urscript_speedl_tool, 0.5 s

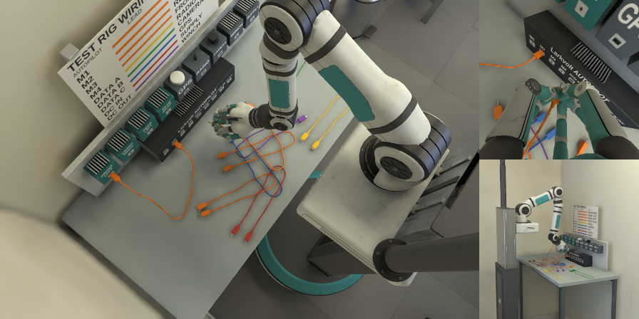R -49 1153 464, -75 65 16, 51 40 76, 7, tips 0 -10 140, 6 -2 139, 6 8 140, -3 14 142, -12 -11 142. Base. Camera 2126, 2 96 29, 100 -2 0

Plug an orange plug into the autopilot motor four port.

speedl(in_tool([-0.052, -0.008, 0.127, -0.48, 0.35, 0.11]), a=5)
rq_move(255)
set_thumb([0.000, 0.000, 0.000])
set_index([0.000, 0.000, 0.000])
set_middle([0.000, 0.000, 0.000])
set_ring([0.000, 0.000, 0.000])
set_little([0.000, 0.000, 0.000])
set_base([0.000, 0.000, 0.000])
